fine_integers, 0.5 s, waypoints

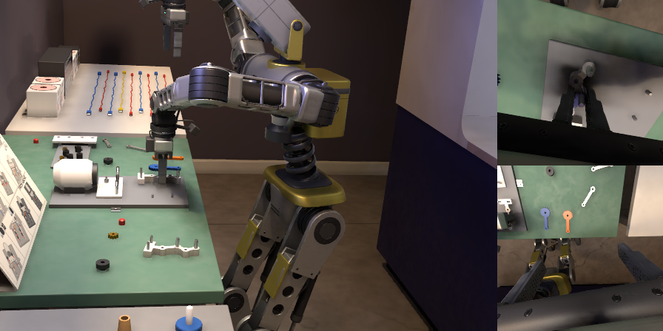R 282 -288 1227, 0 0 -100, 0 -100 0, 110. L 371 -13 928, 0 0 -100, 21 98 0, 17. Base. Camera 776 1571 1547, -36 -87 -33, -93 36 7
28166,-28837,122715,-31414,-10,-13,11000,37076,-1311,92814,-3240,-31246,-27,1715,0,0,0

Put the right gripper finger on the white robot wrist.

28205,-28847,122700,-31414,-9,-3,11000,37173,-1334,92638,-3240,-31241,-38,3425,7,-1,2
